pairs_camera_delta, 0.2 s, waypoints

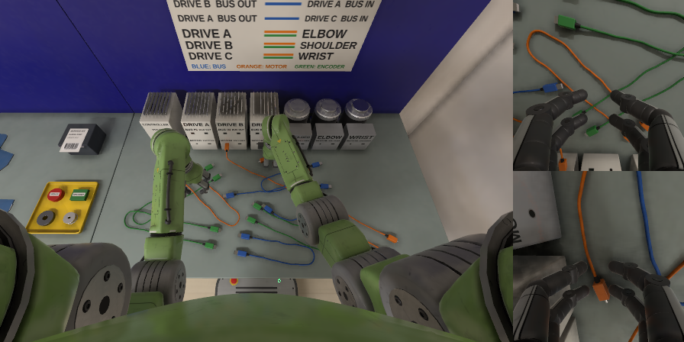R 56 -54 920, -2 30 95, -3 95 -30, 26, tips 18 -22 147, 18 21 146, -18 21 147, -18 -21 146. L -210 53 771, 0 45 89, -100 -1 1, 29, tips 19 22 147, 18 -22 147, -18 -23 147, -18 23 146. Base. Head 0 62. Camera 1650, 0 -47 -88

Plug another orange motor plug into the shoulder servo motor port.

R: position x=+0 y=+3 z=+3 rotation rx=-1.2 ry=-0.5 rz=-0.3 grip=+1 thumb thumb_x=+0 thumb_y=-1 thumb_z=+0 index index_x=+0 index_y=+1 index_z=+0 middle middle_x=+0 middle_y=+1 middle_z=+0 ring ring_x=+0 ring_y=-1 ring_z=+0 | L: position x=+0 y=+0 z=-1 rotation rx=+0.1 ry=-0.1 rz=+0.0 thumb thumb_x=+0 thumb_y=+0 thumb_z=+0 index index_x=+0 index_y=+0 index_z=+0 middle middle_x=+0 middle_y=+0 middle_z=+0 ring ring_x=+0 ring_y=+0 ring_z=+0
